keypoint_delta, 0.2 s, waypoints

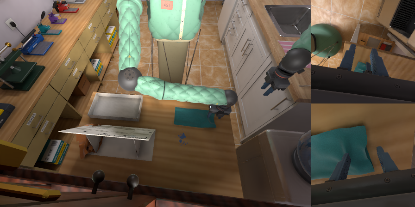R 328 833 409, -4 100 0, 99 4 -15, 58. L 550 640 460, 0 100 0, -8 0 -100, 33. Base. Camera 868, -4 85 53, 100 5 0

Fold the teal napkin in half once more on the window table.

R498505502 L500500500500500500499500500 B500500500
